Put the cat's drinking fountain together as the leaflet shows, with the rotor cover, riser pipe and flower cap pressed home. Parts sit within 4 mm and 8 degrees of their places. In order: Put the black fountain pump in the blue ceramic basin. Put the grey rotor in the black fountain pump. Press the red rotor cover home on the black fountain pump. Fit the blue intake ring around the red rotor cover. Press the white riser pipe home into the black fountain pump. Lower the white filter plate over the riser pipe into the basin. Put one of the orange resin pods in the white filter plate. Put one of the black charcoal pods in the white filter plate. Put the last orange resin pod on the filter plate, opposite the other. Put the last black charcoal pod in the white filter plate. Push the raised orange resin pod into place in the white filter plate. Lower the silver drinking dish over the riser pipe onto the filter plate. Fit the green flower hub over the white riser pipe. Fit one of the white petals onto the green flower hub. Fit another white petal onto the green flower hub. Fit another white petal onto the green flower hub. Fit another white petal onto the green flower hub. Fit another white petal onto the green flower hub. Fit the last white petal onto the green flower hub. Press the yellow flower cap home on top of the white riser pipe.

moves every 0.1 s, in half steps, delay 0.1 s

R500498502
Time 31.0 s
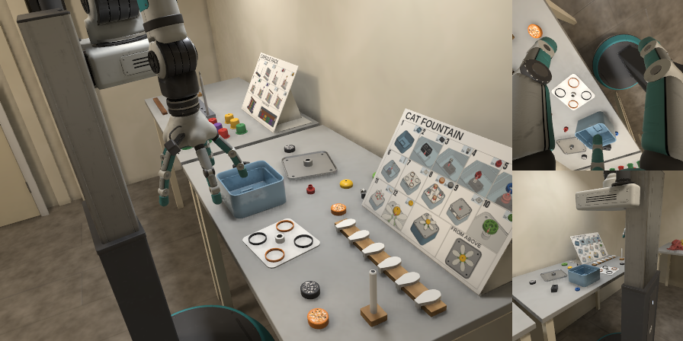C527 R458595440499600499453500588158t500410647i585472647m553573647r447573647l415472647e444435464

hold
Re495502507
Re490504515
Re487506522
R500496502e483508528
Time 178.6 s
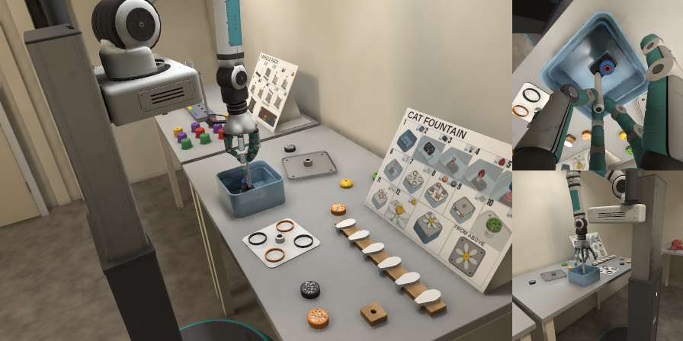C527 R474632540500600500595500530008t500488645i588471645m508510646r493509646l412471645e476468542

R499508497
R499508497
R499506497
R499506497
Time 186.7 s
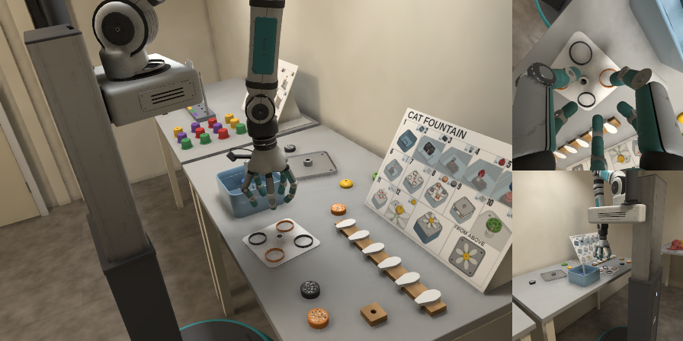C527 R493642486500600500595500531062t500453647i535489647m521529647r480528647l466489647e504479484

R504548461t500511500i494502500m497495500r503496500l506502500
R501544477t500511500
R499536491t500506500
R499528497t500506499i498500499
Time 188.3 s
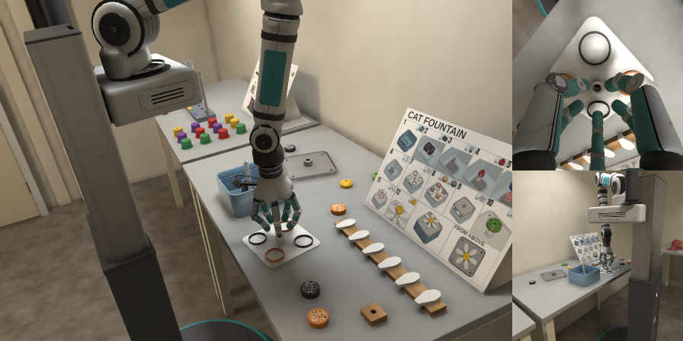C527 R493655480500600500595500530044t500470647i529490646m518524647r482524647l471491647e509492478

R496516499t500503499i498501499m497497498r502497498l504501498
R497526497t500510496i488504495m492489494r508489494l513504494
R497530497t500501500i498501500m499499500r501499500l501500500
R497528497t500503499i495502499m498496499r502497499l504501499
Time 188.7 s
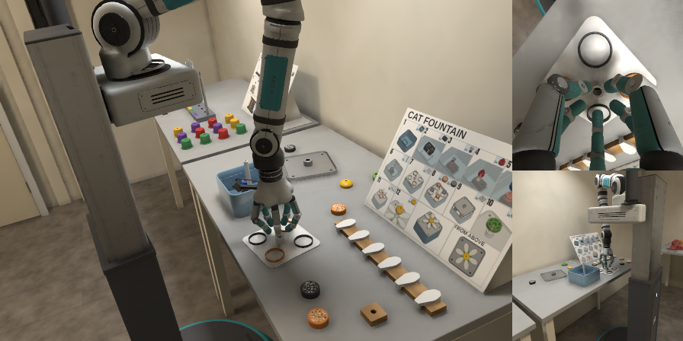C527 R493658480500600500595500530033t500475646i525492645m514520645r486520645l477493645e510495477

R496522499t500507497i490503496m494492496r506492496l509503496
R498516499t500498501i502499501m502503501r498502501l497499501
R498510499m504505503r497505503l494498503
R498506499m506509505r494508505l491497505
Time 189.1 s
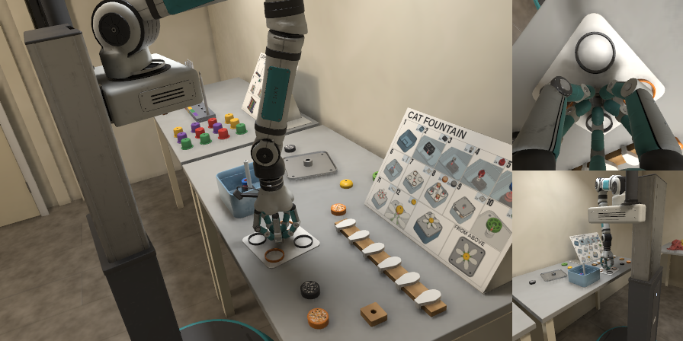C527 R493664479500600500595500531025t500478645i519493644m512516644r488516644l481494644e511501476

Rm503504502r497504502
Rr499501500l499500500
hold
Rt500502500i500500501m499498500r501498500l503501500
Rt500505500i496502501m496495500r503496500l506502500
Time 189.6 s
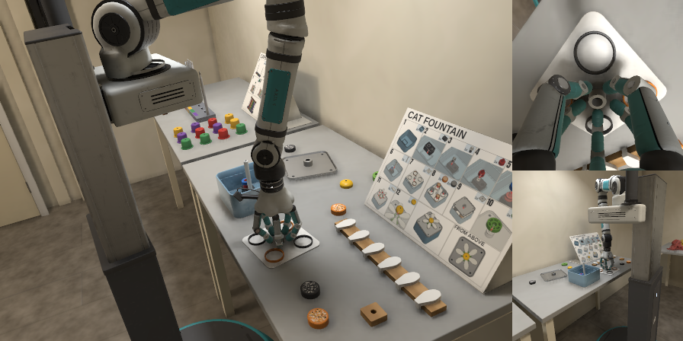C527 R493664479500600500595500530036t500475646i525492646m516521647r485521646l476492647e511502476

Rt500508500i493503500m494493500r505493500l509503500
Rt500505500i494502500m496495500r503496500l505502500
Rt500505500i494502500m496495500r503496500l505502500
Rt500502499i496501498m497496498r502497498l505502498
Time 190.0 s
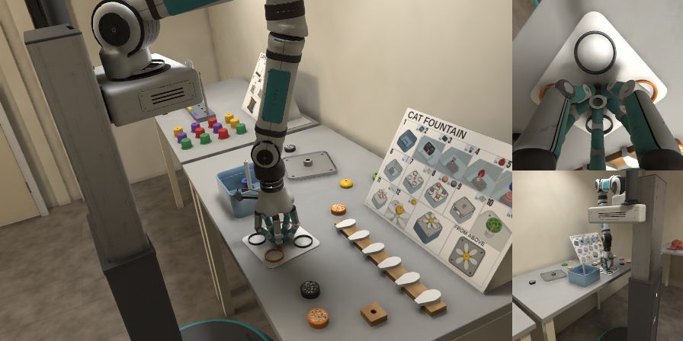C527 R493664479500600500595500530023t500481647i518494647m512516648r488516647l482494648e511502476

Rt500509495i488504493m491488492r508489493l514504492
Rt500511493i485505490m489485489r510486490l518506489
hold
hold
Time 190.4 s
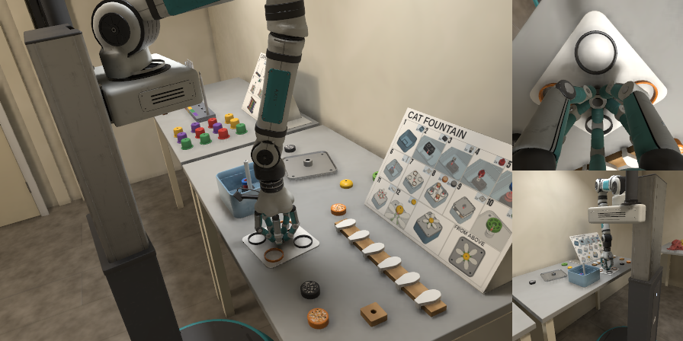C527 R493664479500600500595500530020t500483646i517495646m511515647r489514646l483494647e511502476

Ri486504492r509488492
Rl516507490
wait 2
R499482497
R498464499
R499444502
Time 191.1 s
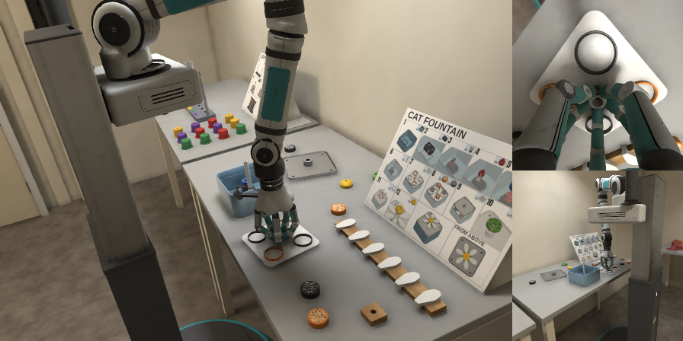C527 R493662479500600500595500530020t500483646i517495646m511515647r489514646l483494647e511500476

R498432506
R494428517t500512494i484504491m487484488r510486490l518508488
R491432529t500513493i482504489m486482486r512484488l520509486
R489440541500502500500t500515491i480505487m485481484r513482486l522510484
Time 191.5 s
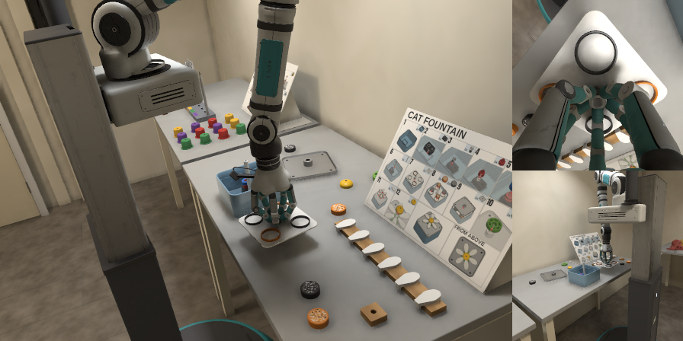C527 R492648482500600500595500530019t500483646i516495646m511515647r489514646l484494646e507486479

R486446550r513482487
R484452556500504500500m484481484l522510485
R486454556t500514492i480505488
R488454557502502501500
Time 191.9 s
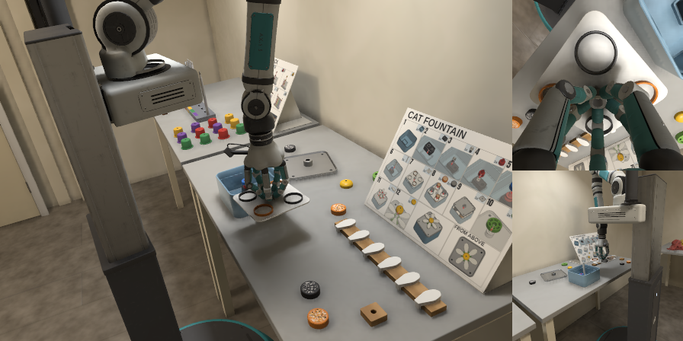C527 R489635495500600499596500528019t500483645i516495645m511514646r490514646l484494646e499471496

R485456558502504501500
R480462561
R477470564500502500500
R477480566500504500500
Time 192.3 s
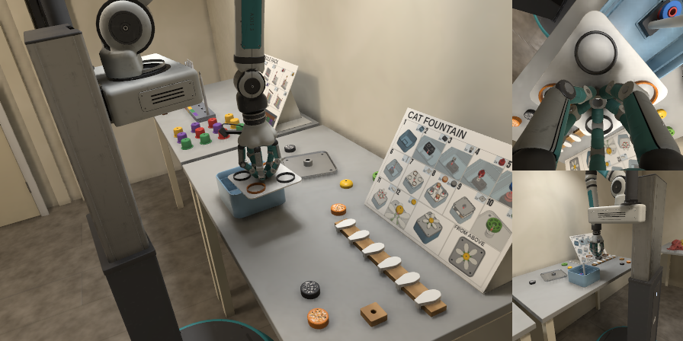C527 R486627509500600499597500526019t500483645i516495645m511514646r490514646l484494646e490463510

R474488567
R472494567502502501500
R472496567502504501500
R473498565
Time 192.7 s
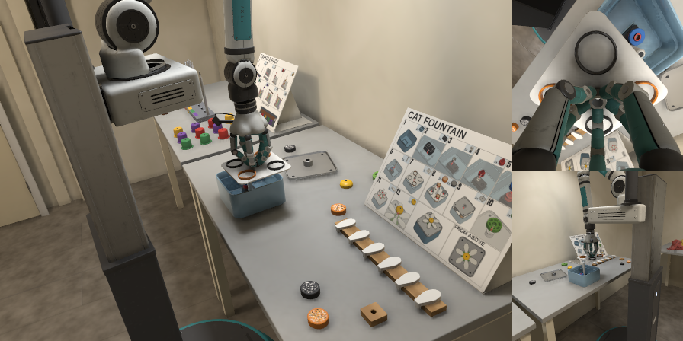C527 R480626524500600499597500523019t500483645i516495645m511514646r490514646l484494646e482461525

R473498563503502499500
R479498552i481504488m483482484l522511485
R483500539502502501500
R487504527
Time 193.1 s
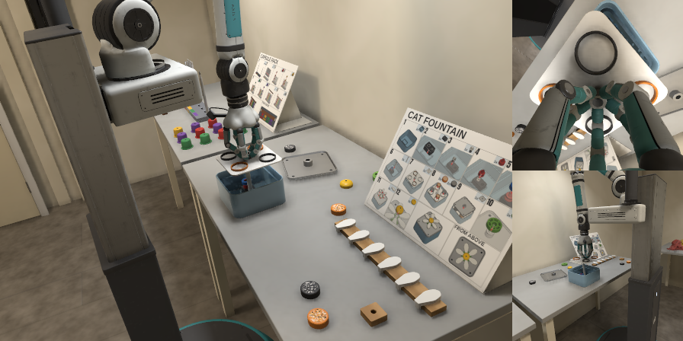C527 R475626536500600500598500521019t500483645i516495645m511514646r490514646l484494646e474462535

R491506520
R492508512
R494510506
hold
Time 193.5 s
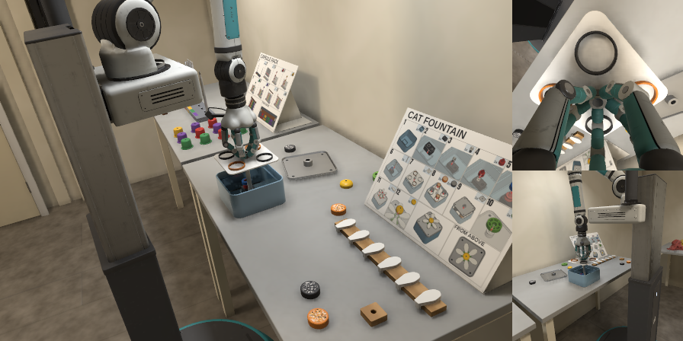C527 R473628540500600500598500521019t500483645i516495645m511514646r490514646l484494646e473463539

hold
R499498496
hold
hold
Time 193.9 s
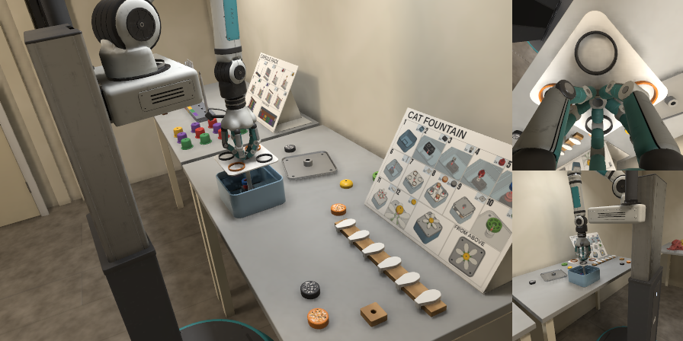C527 R473628540500600500598500521019t500483645i516495645m511514646r490514646l484494646e473464540

Ri481504489m482482484l522511484
hold
R499498496
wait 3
R499502497
R501508498
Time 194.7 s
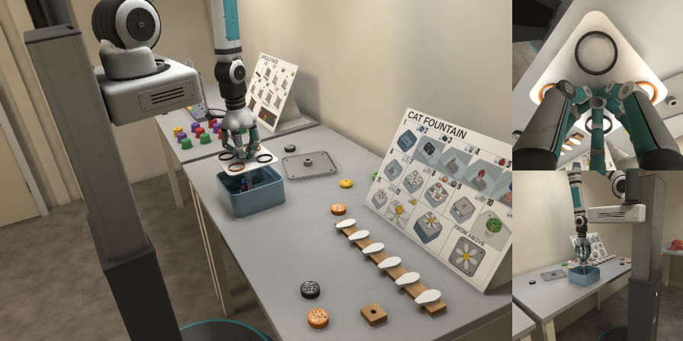C527 R473629540500600500598500521019t500483645i516495645m511514646r489514646l484494646e473464539

R501510498
R499510497
R499508497
R499508497i482503490m481483484l522512484
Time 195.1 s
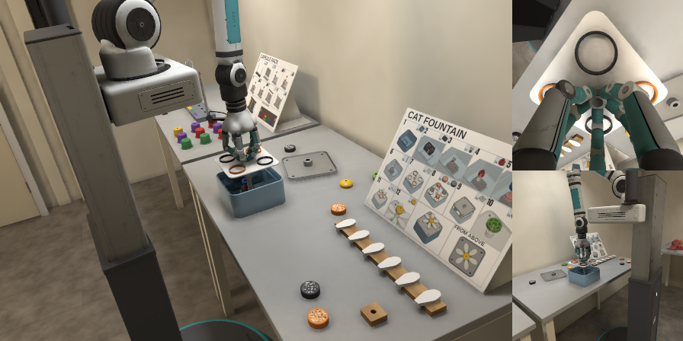C527 R473631540500600500598500521019t500483645i516495645m511514646r489514646l484494646e475467541

R499506497
R501506498
R501508496
R499510496
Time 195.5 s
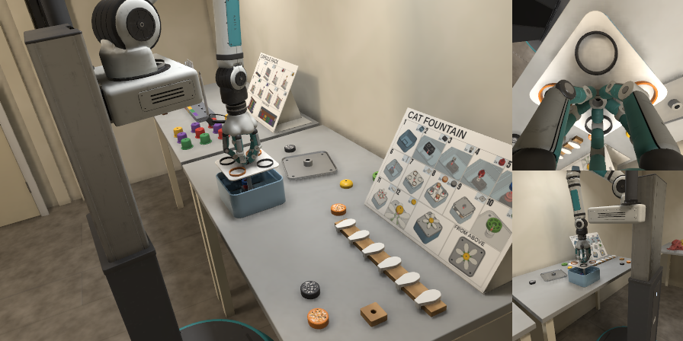C527 R473633540500600500598500521019t500483645i516495645m510515646r489514646l484494646e476469542

R499512497
R499514497
R499516497
R499518497
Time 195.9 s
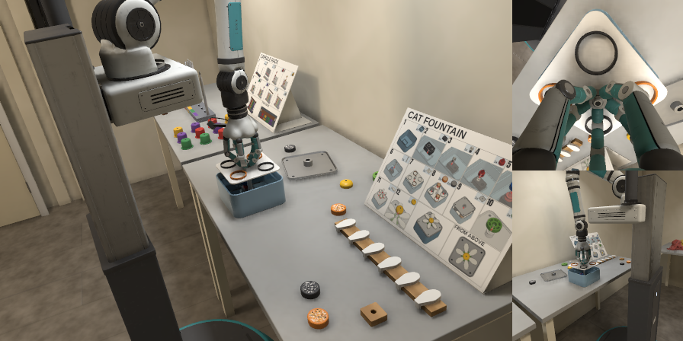C527 R473636540500600500598500521019t500483645i516495645m510515646r489514646l484494646e477472543

R499510497
hold
hold
R499502497
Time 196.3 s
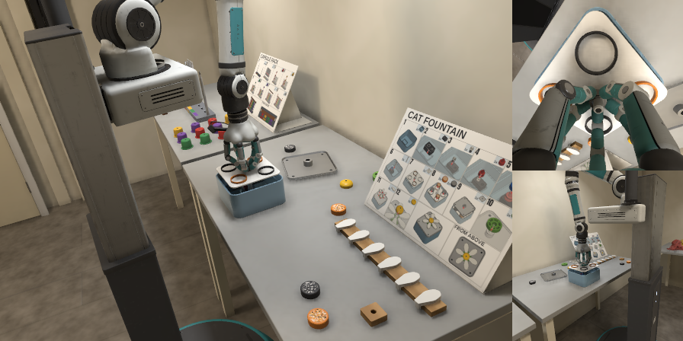C527 R473639540500600500598500521019t500483645i516495645m510515646r489514646l484494646e478474545

R501508498
R501514498
R499518496
R499520497
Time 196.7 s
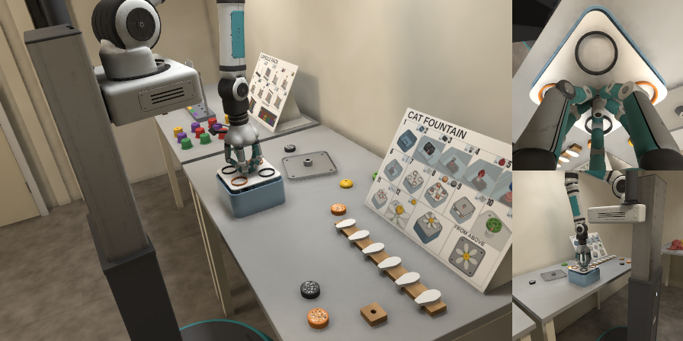C527 R473641540500600500598500521019t500483645i516495645m510515646r489514646l484494646e479477546

R499520497i482502490m482482483l522513484
R499520497
R499518497
R499516497
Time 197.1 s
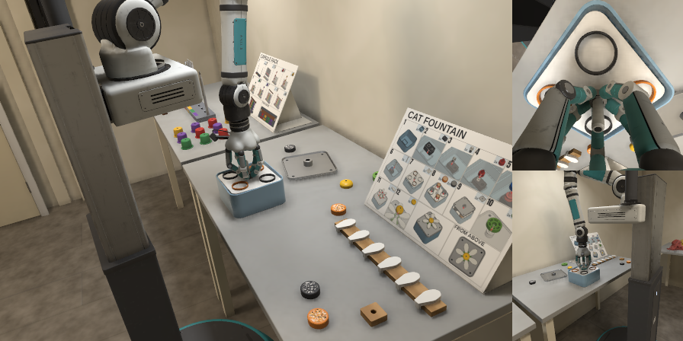C527 R473647540500600500598500521019t500484645i517495646m511515646r490514646l484495646e482483548

R499516496
R499512496
R499508497
R499506497
